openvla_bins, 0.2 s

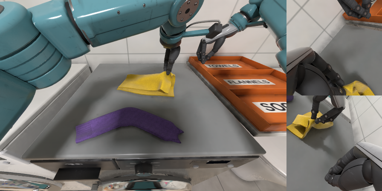R 275 -156 431, 0 77 64, -95 -20 24, 0, tips 13 49 122, 21 49 125, 4 50 125. L 102 -105 386, 0 75 66, -17 65 -74, 1, tips 15 -31 124, 21 -46 124, 4 -47 126. Base. Head 0 40. Camera 256, 0 -76 -65

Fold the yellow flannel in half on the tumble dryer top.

128 128 128 128 128 128 0 128 128 128 128 128 128 128 128 128 130 128 133 121 124 127 1 128 128 128 128 128 128 128 128 128 128 128 128 128 128
